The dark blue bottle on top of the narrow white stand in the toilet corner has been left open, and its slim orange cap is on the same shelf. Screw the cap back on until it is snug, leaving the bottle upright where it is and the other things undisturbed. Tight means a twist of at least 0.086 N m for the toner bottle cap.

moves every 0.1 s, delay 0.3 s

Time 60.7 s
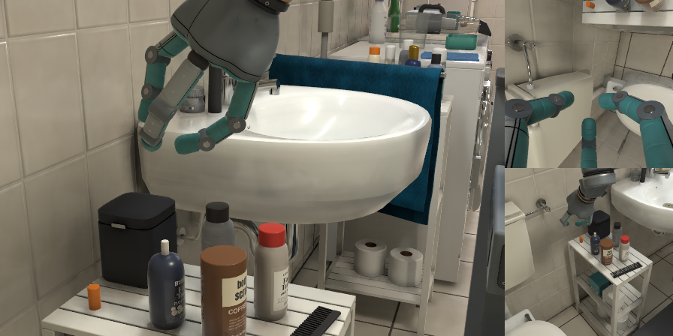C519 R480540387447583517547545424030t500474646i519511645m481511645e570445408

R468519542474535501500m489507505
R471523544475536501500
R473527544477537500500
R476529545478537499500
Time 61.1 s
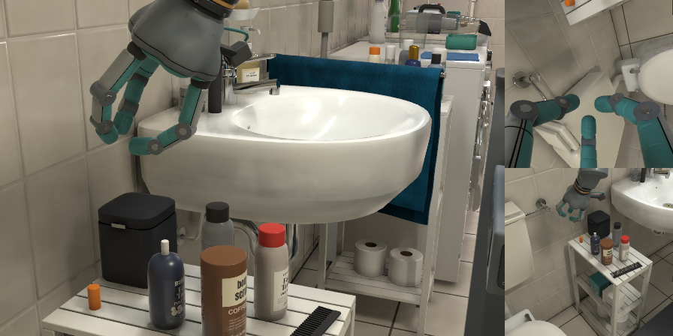C519 R469544398450586509515518403029t500476646i519511645m481511645e561448413

R479532546479538498500
R482534547480538497500
R484537547481539496500
R486538546482539495500
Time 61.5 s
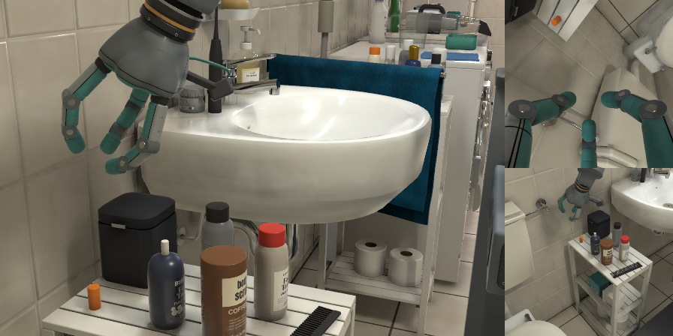C519 R461553411453588506475493403034t500475647i522512646m479513647e552453419

R488539545482540494500
R489540544483540494500
R490540543483540493500
R492538539485537493500
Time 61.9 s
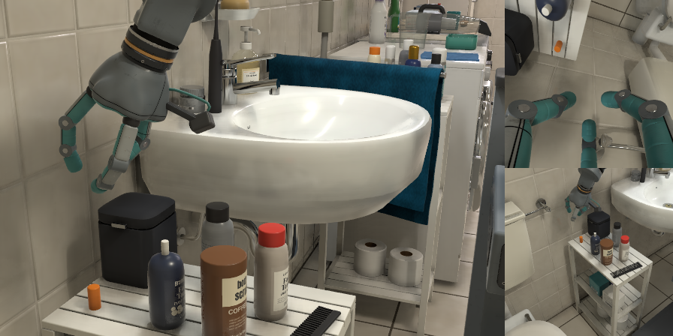C519 R456565426460591505438477425034t500475647i522512646m478513647e542461426

R494533533486533494500
R496526525489526495500
R497518518492519496500
R498511512495512497500
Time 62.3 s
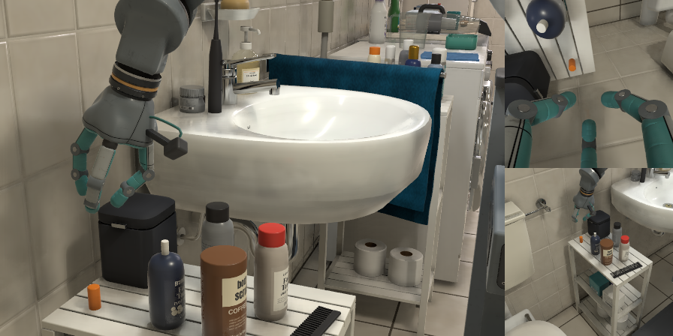C519 R453577439469595504412473462034t500475647i522512646m478513647e533471433

hold
hold
hold
hold
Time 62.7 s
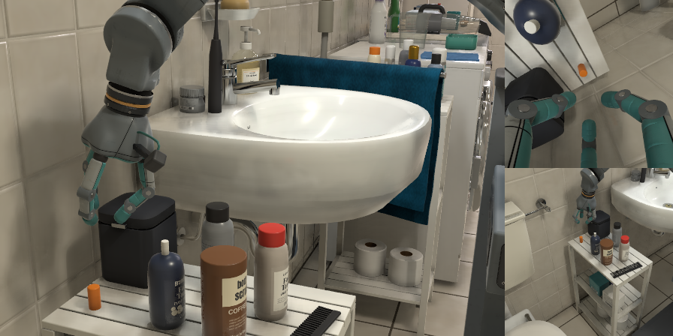C519 R452583444474596501405474483034t500475647i522512646m478513647e530475436

hold
hold
hold
R501498499
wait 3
R498506500500500497500
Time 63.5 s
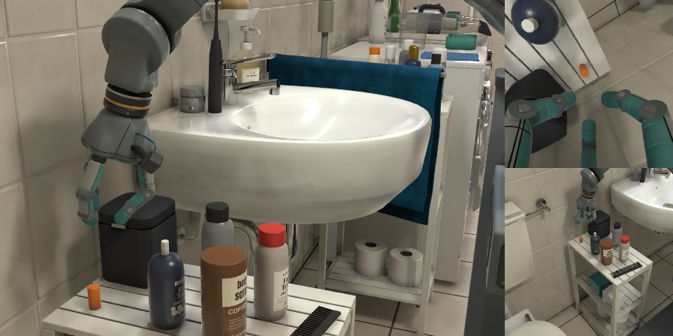C519 R451583445474597501404475485034t500475647i522512646m478513647e529475437

R495514500500500493500
R490525501499500487500
R487533501499500483500
R486539501498500482500
R488542500499500483500
